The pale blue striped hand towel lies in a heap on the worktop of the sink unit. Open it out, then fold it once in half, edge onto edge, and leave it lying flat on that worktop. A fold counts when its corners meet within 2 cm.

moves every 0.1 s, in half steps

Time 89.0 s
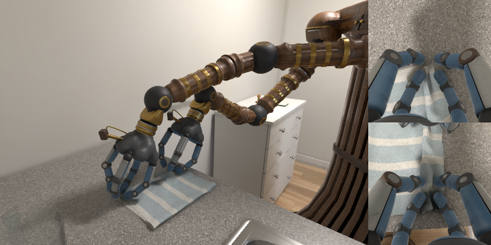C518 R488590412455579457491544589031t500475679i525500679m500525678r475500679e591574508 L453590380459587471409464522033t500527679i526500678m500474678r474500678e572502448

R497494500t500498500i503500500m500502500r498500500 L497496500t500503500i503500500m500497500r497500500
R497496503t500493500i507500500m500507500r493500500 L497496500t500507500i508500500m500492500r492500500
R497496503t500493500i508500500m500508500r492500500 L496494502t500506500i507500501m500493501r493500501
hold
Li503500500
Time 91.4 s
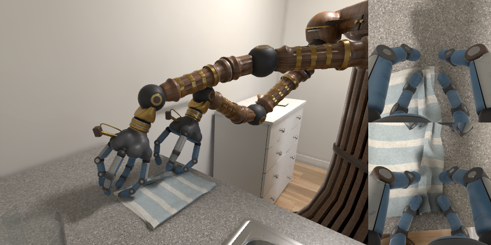C518 R487590412456579457491544589055t500463679i537500679m500537679r463500679e590573508 L448589383459587471409464522052t500536679i536500679m500464679r464500679e571505445

R503496497
R503494497t500496500i504500500m500504500r496500500
R501496496e490490502
R503496497e482484514
Re477480525
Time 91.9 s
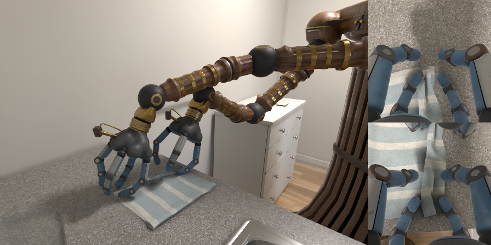C518 R487589411455579457491544590063t500458679i541500679m500541679r459500679e588572509 L448589383459587471409464522052t500536679i536500679m500464679r464500679e571505445

Re475478531
R501498501500500500500e472474531
Re470470533
Re472468531
Re473468530
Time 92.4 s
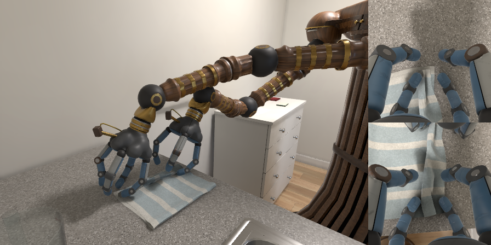C518 R487589411455578458491543590064t500458679i541500679m500542679r459500679e582566518 L448589383459587471409464522052t500536679i536500679m500464679r464500679e571505445

Re472466528
Re472464528
Re473460527
Re474458525
Re474456522
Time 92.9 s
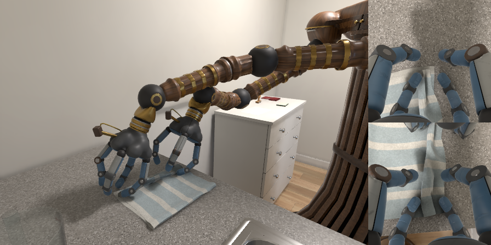C518 R487589411455578458491544590064t500458679i541500679m500542679r459500679e575556526 L448589383459587471409464522052t500536679i536500679m500464679r464500679e571505445

Re474456522
Re474452520
Rt500497500i503500500m500503500r497500500e478454515
R503496500e483464506
R506496497t500497500i504500500m500503500r496500500e490478499
